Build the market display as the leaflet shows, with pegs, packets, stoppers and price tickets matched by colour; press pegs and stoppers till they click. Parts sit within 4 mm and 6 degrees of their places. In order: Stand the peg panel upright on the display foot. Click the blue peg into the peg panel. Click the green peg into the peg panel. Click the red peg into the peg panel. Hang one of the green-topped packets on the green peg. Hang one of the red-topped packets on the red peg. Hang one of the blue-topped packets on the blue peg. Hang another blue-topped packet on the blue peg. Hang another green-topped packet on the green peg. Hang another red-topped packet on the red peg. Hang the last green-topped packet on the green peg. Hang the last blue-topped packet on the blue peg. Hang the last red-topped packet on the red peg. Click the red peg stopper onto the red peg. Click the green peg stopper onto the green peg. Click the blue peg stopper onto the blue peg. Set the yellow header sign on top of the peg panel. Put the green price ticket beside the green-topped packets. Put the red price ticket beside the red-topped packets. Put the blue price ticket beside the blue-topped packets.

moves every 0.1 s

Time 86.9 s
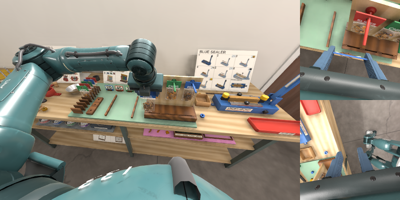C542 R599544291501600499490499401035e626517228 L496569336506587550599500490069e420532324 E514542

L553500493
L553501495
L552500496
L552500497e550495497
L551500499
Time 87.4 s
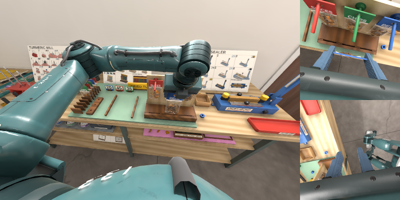C542 R599544291501600499490499401035e626517228 L524570333505587549599500490069e450530326 E514542

L548500503501500499500
L543500506
L532500507
L520499506
L509499504
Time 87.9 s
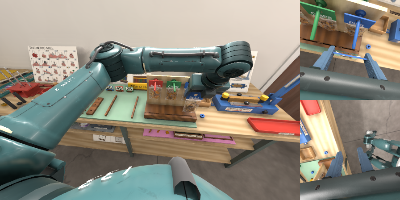C542 R599544291501600499490499401035e626517228 L544570336506586550599499490069e468530321 E514542

hold
L500500501
hold
hold
hold
L501501508
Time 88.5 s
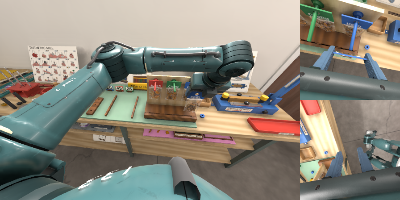C542 R599544291501600499490499401035e626517228 L545570336506586550599499490069e469530321 E514542

L501502516
L502502521
L502501522500500499500
L502500521
L502500519e502496499
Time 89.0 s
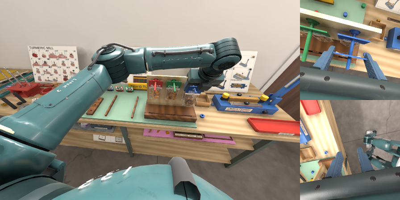C542 R599544291501600499490499401035e626517228 L546570348507586550599498490069e469532321 E514542

L502500513e502497499
L501499507
L500500503
hold
L500500500
hold
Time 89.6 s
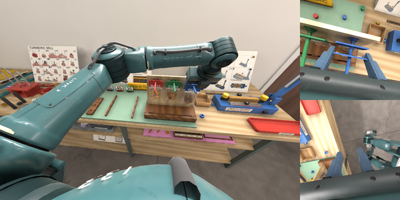C542 R599544291501600499490499401035e626517228 L546571351507586550599498490069e469531321 E514542

L500500500500500500514
L500500500500500500510
hold
hold
hold
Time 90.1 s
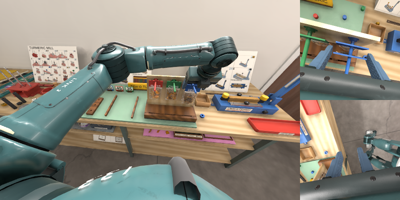C542 R599544291501600499490499401035e626517228 L546570351507586550599498490079e469531321 E514542

hold
L500498498
L497487487
L492475477
L477474479
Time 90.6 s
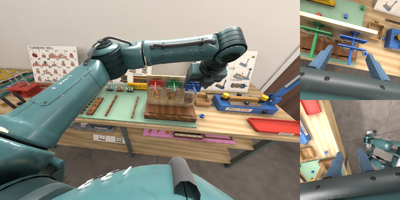C542 R599544291501600499490499401035e626517228 L544563344507586550599498489079e467528321 E514542

L462481487
L448489497e452494510
L439494503e442498509
L435496506e439501505
L435497507
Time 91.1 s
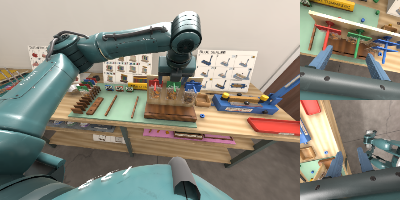C542 R599544291501600499490499401035e626517228 L514558343507586550599498489079e441526325 E514542

L435498508
L436499508
L436501508
L436502510499499501509e439509478
L437505513e440508472
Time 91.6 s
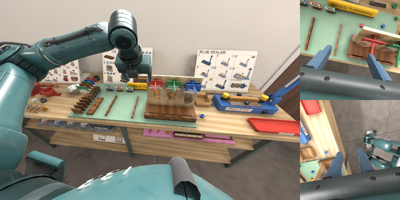C542 R599544291501600499490499401035e626517228 L483558347507586550599498490084e408531319 E514542

L438508514
L439512516
L441515519
L442517521
L442518522
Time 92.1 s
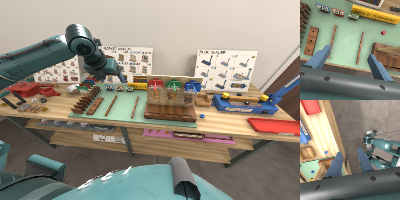C542 R599544291501600499490499401035e626517228 L451565357507587550599498490088e382538300 E514542

L443518522
L443518521
L443518521
L443519522
L443519522
